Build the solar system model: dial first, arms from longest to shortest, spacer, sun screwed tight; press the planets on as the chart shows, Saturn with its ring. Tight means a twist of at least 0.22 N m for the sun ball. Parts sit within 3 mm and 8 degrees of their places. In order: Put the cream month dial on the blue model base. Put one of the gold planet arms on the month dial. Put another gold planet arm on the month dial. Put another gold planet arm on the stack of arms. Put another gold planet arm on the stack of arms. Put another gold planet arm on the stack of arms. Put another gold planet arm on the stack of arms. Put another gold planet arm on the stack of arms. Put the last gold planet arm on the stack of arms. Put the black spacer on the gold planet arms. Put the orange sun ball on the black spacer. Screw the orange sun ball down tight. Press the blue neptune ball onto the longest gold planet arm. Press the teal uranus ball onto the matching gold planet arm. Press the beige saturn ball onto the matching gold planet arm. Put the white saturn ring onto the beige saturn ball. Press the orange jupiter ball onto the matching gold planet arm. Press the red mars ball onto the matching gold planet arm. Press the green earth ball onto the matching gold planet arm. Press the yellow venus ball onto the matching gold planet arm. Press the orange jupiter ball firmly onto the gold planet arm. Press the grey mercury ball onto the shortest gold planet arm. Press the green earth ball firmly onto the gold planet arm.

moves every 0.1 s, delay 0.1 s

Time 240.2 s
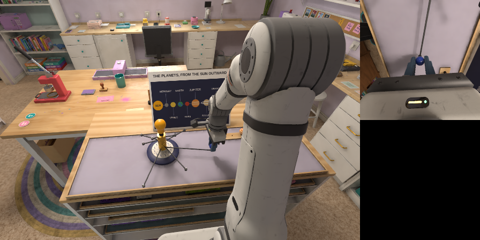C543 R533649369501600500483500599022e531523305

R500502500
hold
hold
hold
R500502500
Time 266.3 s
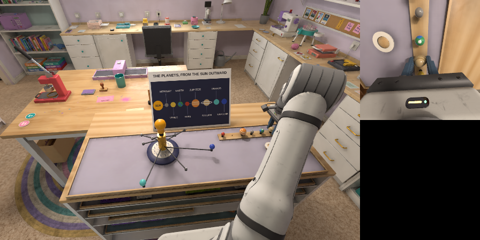C543 R614656401501600500484500599032e571551332

R500483500
R500477499
R501473499
R501473500
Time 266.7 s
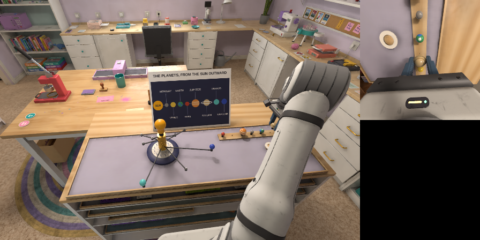C543 R614648401501600500484500599032e570548330

R500473500
R496474498
R485479493
R474485488
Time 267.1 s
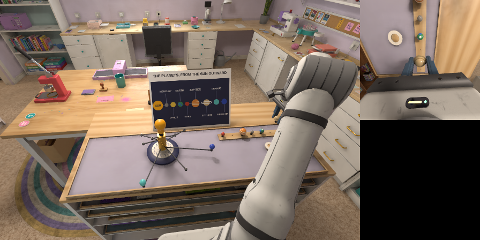C543 R612636400501600500484500599032e567544327

R466492483
R463497480
R463498478
R464497478
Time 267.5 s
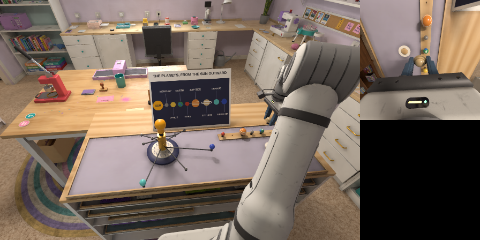C543 R598634393501600500484500599032e559535320

R463498479
R461499480
R460500481
R461501481
